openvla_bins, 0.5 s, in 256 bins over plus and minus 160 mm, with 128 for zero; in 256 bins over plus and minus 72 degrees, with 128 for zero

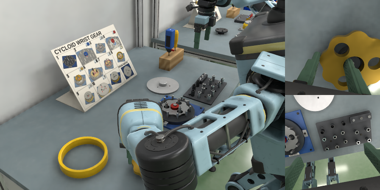R 265 -239 1141, 0 84 54, 54 -46 70, 110. L -14 220 857, 0 84 54, 99 8 -11, 44. Base. Camera 688, 0 -84 -54

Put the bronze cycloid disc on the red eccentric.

128 128 128 128 128 128 255 128 117 121 128 128 128 79 128 128 128
